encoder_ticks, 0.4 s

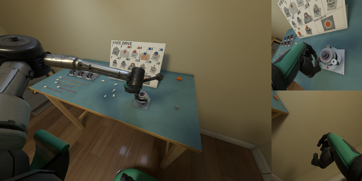R joints 101 117 -112 135 -10 -27 66, 453 -438 132, 62 -33 -71, 78 23 58, 15, tips 17 26 107, 17 68 108, 6 43 74, -10 40 66, -21 39 60. L joints 114 49 -116 123 57 -88 114, 470 189 68, -1 2 -100, -80 -60 0, 3, tips 16 -34 106, 18 -61 108, 6 -43 69, -9 -40 61, -21 -40 55. Torso joints 241. Base. Head 22 36. Camera 135 32 449, 67 30 -68, 37 -93 -5
3202,3376,771,3585,1939,1739,2803,15,17,26,107,17,68,108,6,43,74,-10,40,66,-21,39,60,3349,2605,723,3452,2701,1051,3346,3,16,-34,106,18,-61,108,6,-43,69,-9,-40,61,-21,-40,55,241,0,0,2048,2298,2457

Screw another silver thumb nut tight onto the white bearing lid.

3202,3373,769,3582,1939,1739,2804,14,17,26,107,17,68,108,6,44,73,-10,40,66,-21,40,60,3396,2795,665,3486,2694,1443,2738,0,19,-49,98,21,-48,100,6,-43,64,-10,-41,57,-21,-41,52,241,0,0,2048,2298,2457
